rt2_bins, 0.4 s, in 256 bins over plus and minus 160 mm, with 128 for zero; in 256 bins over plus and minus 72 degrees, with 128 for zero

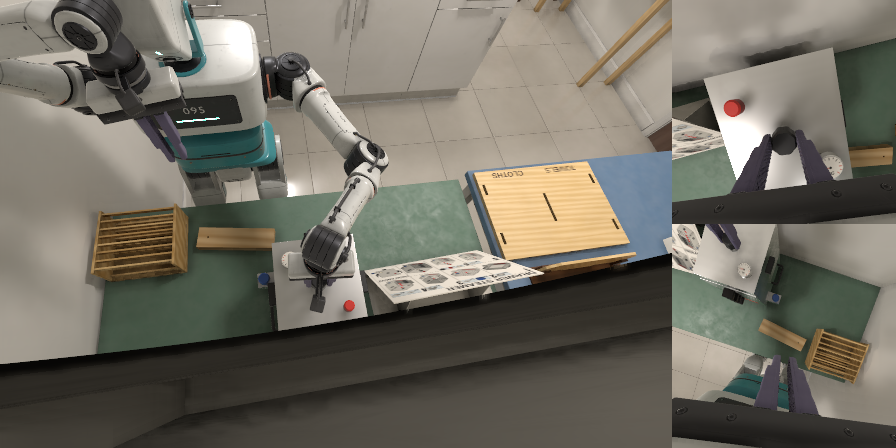R 302 -20 501, 8 4 -100, 15 -99 -3, 12. L 558 234 292, 0 0 -100, -11 -99 0, 39. Base. Camera 723 187 1056, -37 14 -92, 18 98 8

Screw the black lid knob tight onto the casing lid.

0 128 128 128 128 128 128 231 128 128 128 128 128 68 193 128 128 128
